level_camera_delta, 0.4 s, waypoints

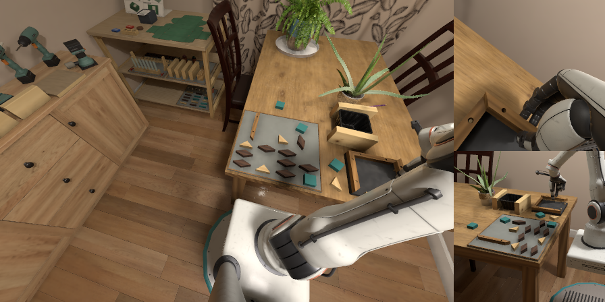R 741 609 242, 1 100 0, 97 -1 -24, 15, tips 21 48 177, 33 85 178, 9 84 178, -14 61 79, -31 60 72. Base. Camera 669, 0 85 52, 100 0 0

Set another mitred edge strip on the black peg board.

R501501499500500500485t502525491i498488496m499487494r500500500l501500500
